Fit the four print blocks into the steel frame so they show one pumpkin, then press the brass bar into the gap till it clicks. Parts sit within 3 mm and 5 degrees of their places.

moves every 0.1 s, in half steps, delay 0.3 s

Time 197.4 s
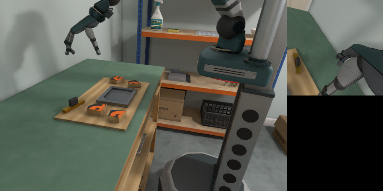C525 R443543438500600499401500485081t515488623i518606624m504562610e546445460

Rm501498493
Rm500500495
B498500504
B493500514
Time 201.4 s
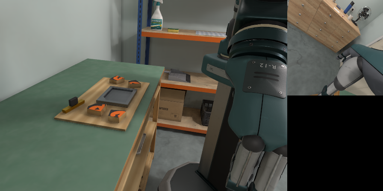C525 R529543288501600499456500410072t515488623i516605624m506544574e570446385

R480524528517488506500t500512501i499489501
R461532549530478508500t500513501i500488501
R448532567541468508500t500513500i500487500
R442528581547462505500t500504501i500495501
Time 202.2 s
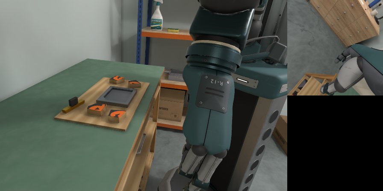C525 R516551308490594533483531407045t515505625i515587626m506544574e562449383

R445524598537456481500t500494500
R450522601533456477500
R454522602529456472500
R457520602525456468500
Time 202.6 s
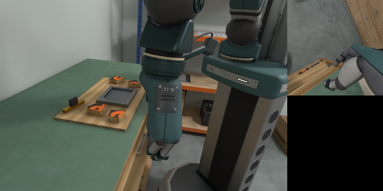C525 R503556328483582554516557419037t515512625i515582626m506544574e553455383

R460520603520458464500
R460520603516460459500
R460518600512460455500
R460520600507462452500
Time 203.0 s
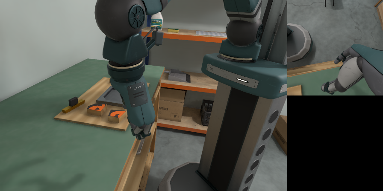C525 R494560350481576563552562441043t515507625i515586626m506544574e543461385

R463522600501466449500
R467524604494470448500
R473526601490472446500
R480524586488478453500
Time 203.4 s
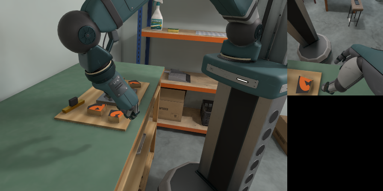C525 R485564372490578562583541463043t515507625i515586626m506544574e530471390

R485524565488486464500
R491522542491492476500
R495518524495496486500
R498510510499498493500
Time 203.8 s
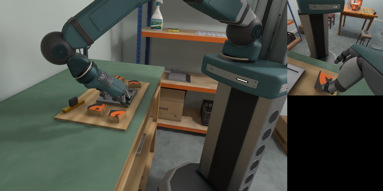C525 R481570391508584554597507475043t515507625i515586626m506544574e519482398

hold
hold
R500500497
R500502497
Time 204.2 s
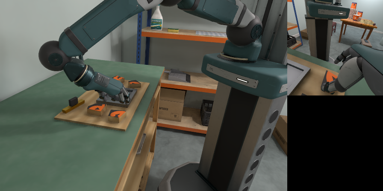C525 R480572395513584552597499477043t515507625i515586626m506544574e517486400

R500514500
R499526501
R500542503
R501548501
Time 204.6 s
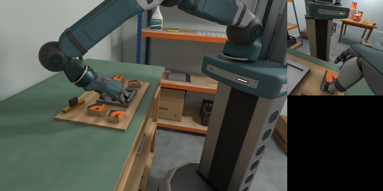C525 R480573394513584552597500477043t515507625i515586626m506544574e517487400

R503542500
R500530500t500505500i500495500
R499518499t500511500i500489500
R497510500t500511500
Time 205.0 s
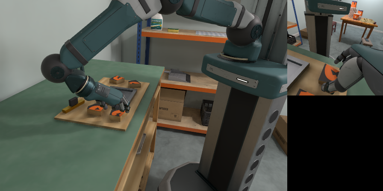C525 R480582394513584552597500477043t515507625i515586626m506544574e515493399

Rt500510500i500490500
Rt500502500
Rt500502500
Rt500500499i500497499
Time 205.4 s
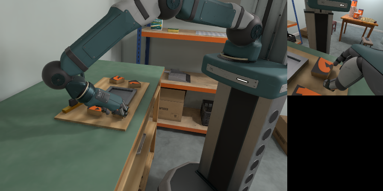C525 R480585394513584552597500477027t515518625i515575626m506544574e515495399

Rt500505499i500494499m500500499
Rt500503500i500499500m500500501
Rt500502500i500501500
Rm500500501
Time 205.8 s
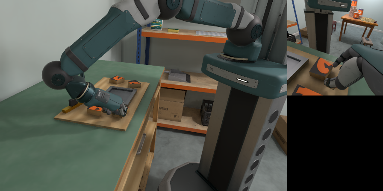C525 R480585394513584552597500477022t515520624i515570625m506544574e515495399

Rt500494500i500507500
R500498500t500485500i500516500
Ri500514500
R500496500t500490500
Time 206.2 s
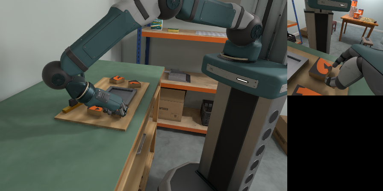C525 R480585394513584552597500477022t515522624i515572625m506544575e515495399

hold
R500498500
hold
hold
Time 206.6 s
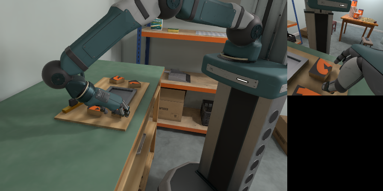C525 R480584394513584552597500477043t515507624i515586625m506544575e515495399

R501484504500502500500
R503470511501504499500
R507468524504508499500
R508478534506512497500
R506490533506512497500
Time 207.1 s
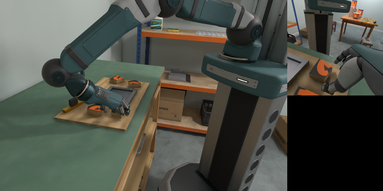C525 R480581395513584553597500476043t515507624i515586625m506544575e515492400

R504500524504508499500
R503502511
hold
R500500500
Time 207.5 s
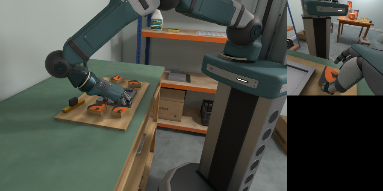C525 R482578402518582555595500469043t515507624i515586625m506544575e515489404

hold
R500502500
R500512500
R499522501
R499526501
R499524501500500500500t500507500i500494500
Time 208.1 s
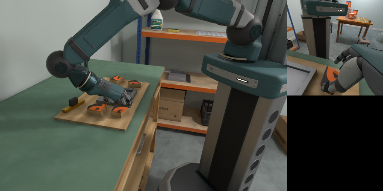C525 R482579402518582555595500468043t515507624i515586625m506544575e514490404

R500516500t500513500i500487500
R500510500
Rt500505500i500498500
Ri500498500m500500499
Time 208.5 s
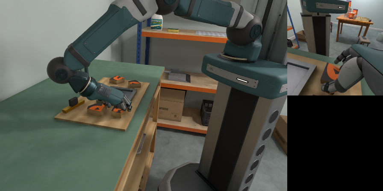C525 R482584402519582555595500468039t515510624i515583625m506544575e513493404

Rt500504499i501494499m500500497
Rt500507499i501490499
R501500501499500501500m500500497
R501500501490494504500t501511499i501489499m500500497
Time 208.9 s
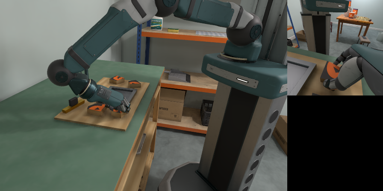C525 R482585402519582555595500468029t515516624i515577625m506544574e513494404

R501498504480484505500m500500497
R503498506467474506500m500500497
R504498507460466508500i501489498m500500497
R504498507457462505500
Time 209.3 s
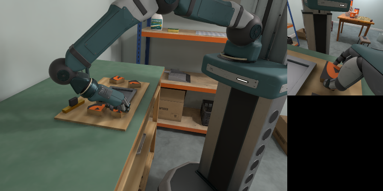C525 R482585402514586549596500473028t516517624i516575626m506544570e514490404

R504498507459460504500t499510498m500500497
R503498506465462501500
R501496504472470499500t499511498m500500497
R500482503487486501500
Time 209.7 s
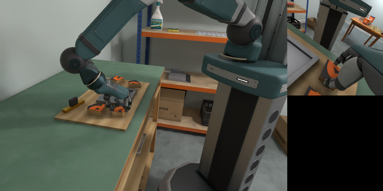C525 R482585403501597524600499500028t516517625i515575625m506544566e518478407

R500468503503506509500
R501466507519536526500m500501499
R503474511530564540500
R503482514532578544500
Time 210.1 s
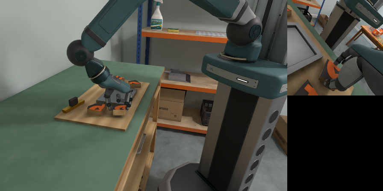C525 R482581403496599513599502510028t515517624i516575625m506544564e521472409

R500488514528582543500
R497492517522586543500
R497494520518588541500
R495496521512588538500
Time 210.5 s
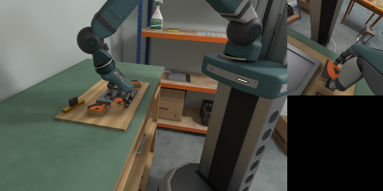C525 R482577407481590540587534465028t515517624i516575625m506545563e527461411

R494496520508590537500
R493496521504592535500
R494496523498592532500
R494496523494592531500
